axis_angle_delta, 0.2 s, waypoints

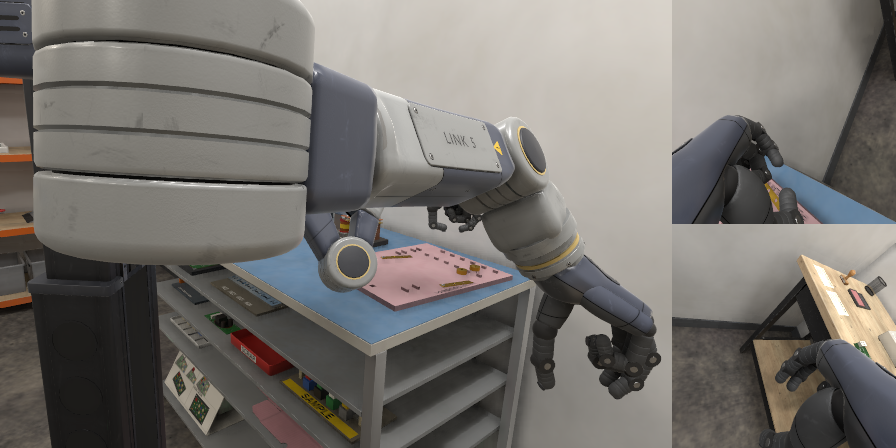R 493 -242 175, 1 0 -100, 100 0 1, 49, tips 15 14 125, 24 79 126, 6 78 125, -10 40 66, -21 40 60. L 477 284 176, 0 0 -100, -100 -6 0, 13, tips 17 -27 106, 17 -67 108, 7 -43 74, -10 -40 66, -21 -39 59. Base. Camera 251 -658 428, -2 97 -25, 100 3 4

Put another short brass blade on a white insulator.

right position: 0.0 0.0 0.0; rotation: -0.07 -0.55 0.83 0.2; gripper: 4.9; thumb: 0.0 0.0 0.0; middle: 0.0 -0.1 0.0; ring: 0.0 0.0 0.0; little: -0.1 0.0 -0.1
left position: -3.3 10.9 -4.0; rotation: -0.01 0.00 1.00 37.4; gripper: 1.3; thumb: 0.0 0.0 0.0; index: -0.1 0.1 0.0; middle: 0.0 0.0 0.0; ring: 0.0 0.0 0.0; little: 0.1 0.0 -0.1
base: 0.0 0.0 0.0
